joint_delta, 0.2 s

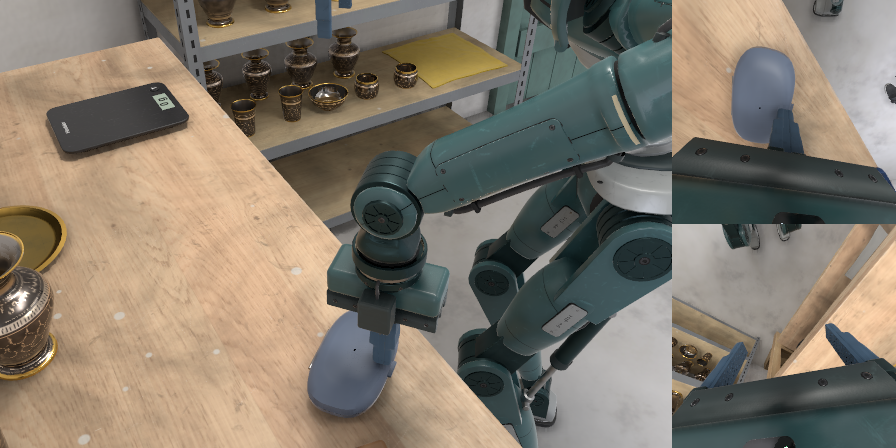R joints 97 7 -81 83 -84 100 -103, 442 35 211, 0 0 -100, 0 100 0, 110. L joints 26 114 -59 113 -80 54 -93, 258 526 48, 0 0 -100, -100 10 0, 0. Torso joints 429. Camera 183 968 594, 21 -74 -64, -97 -26 -1

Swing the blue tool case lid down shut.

R500501500501500500500500 L507514510507513513496515
